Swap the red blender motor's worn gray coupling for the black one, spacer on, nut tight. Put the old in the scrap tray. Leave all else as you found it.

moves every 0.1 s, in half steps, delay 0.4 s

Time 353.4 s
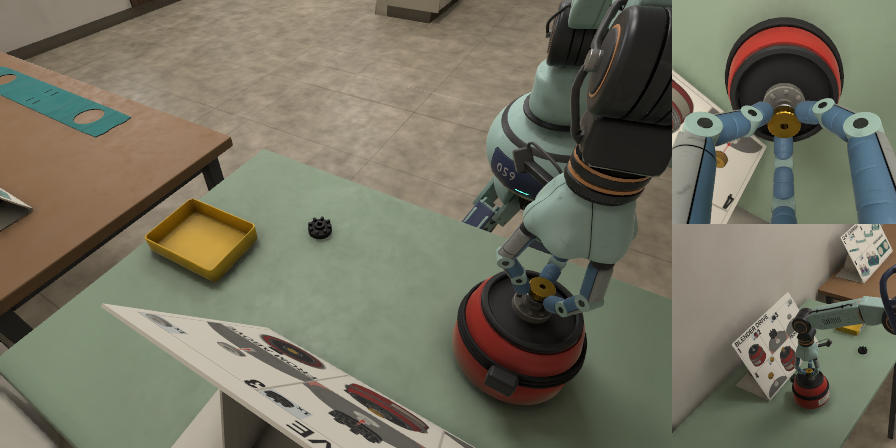C545 R556594317500600500599500490022t500481646i517509646m483509646e587508394

R500498500500450500500
R500500500500462500500t500509496i490494495m511494495
R500500500500478500500t500507497i492495496m509495496
hold
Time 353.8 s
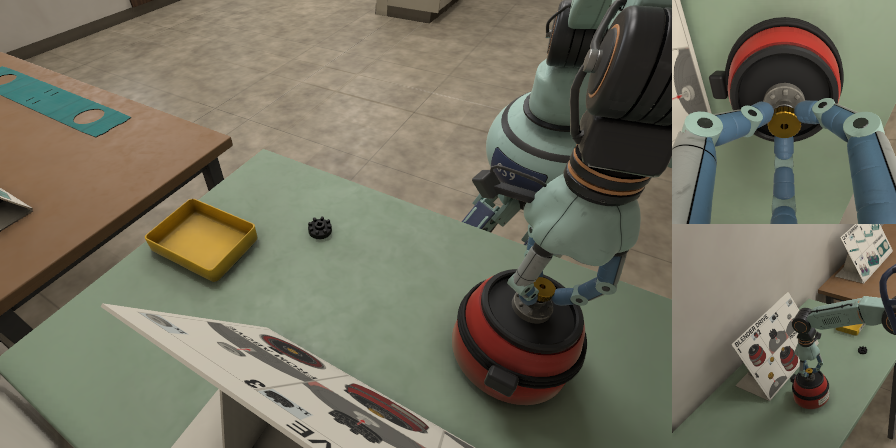C545 R556594317500600500584500554022t500481646i517509646m484510646e587508394

R500500500500498500500
hold
hold
Rt500504498i496497498m504497498
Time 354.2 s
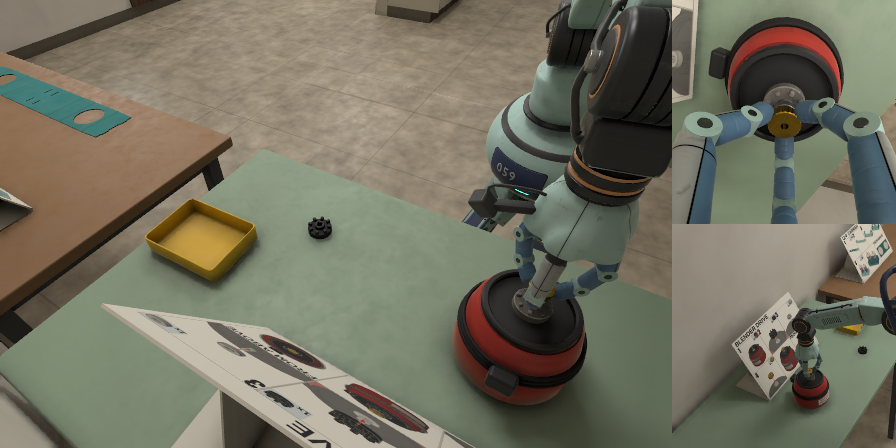C545 R556594317500600500565500576022t500481646i517509646m484510646e587508394

Rt500501500i499500500m501500500
Rt500498500i502501500m498501500
Rt500496500i504502500m496502500
Rt500493500i505503500m494503500
Rm495503500
Ri502502500m497502500
Rt500499500
R500500500500506500500
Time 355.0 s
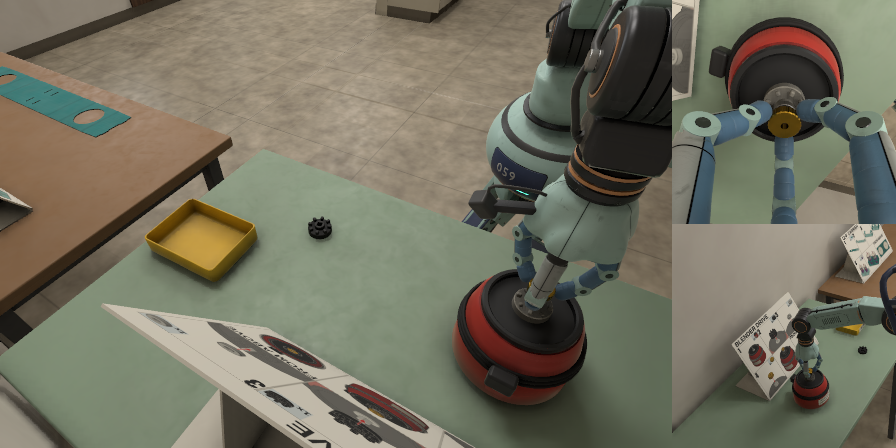C545 R556594317500600500564500577027t500479647i519510646m481511647e587508394

R500498500500518500500
R500498500500530500500
R500500500500542500500
R500500500500556500500
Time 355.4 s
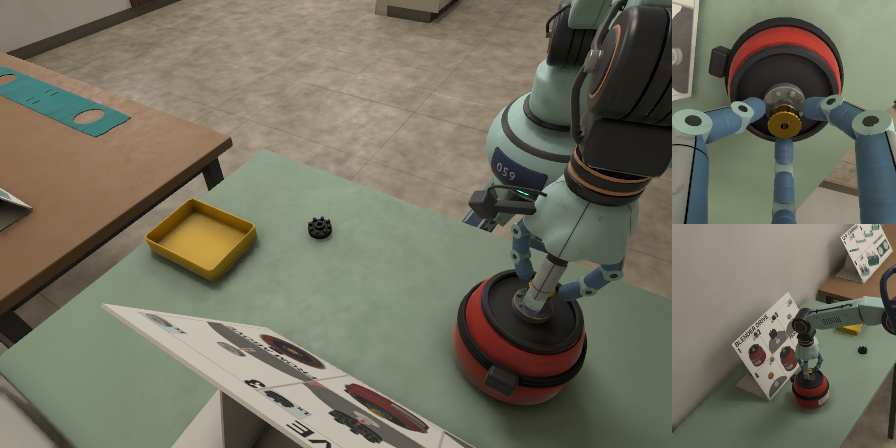C545 R556594317500600500564500577037t500473647i523513646m477513647e587508394

R500500500500570500500
R500500500500582500500
R500500500500596500500
R500500500500604500500
